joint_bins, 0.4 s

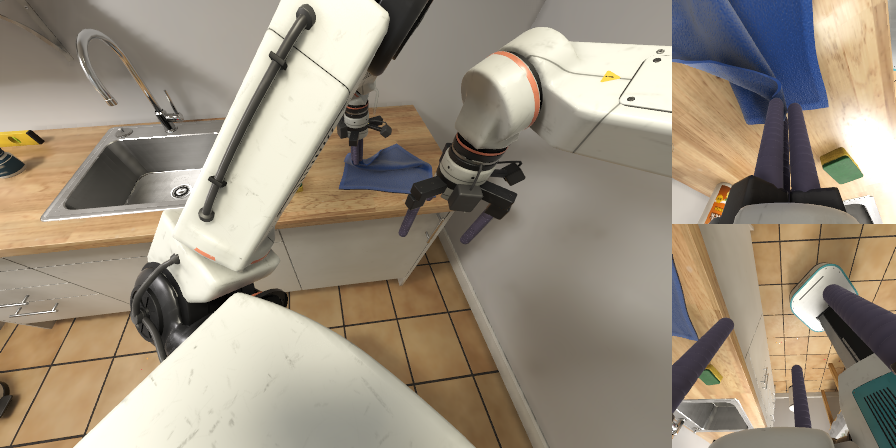R joints 127 19 79 109 94 98 -126, 431 53 1113, 0 0 -100, 0 -100 0, 116. L joints 138 -11 -29 96 56 -64 -85, 623 359 988, 4 -6 -100, -88 -47 0, 9. Torso joints 727. Camera 112 45 1474, 45 35 -82, 62 -79 0

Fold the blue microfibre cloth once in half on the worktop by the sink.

128 128 128 128 128 128 128 255 127 128 141 142 106 153 93 9 128
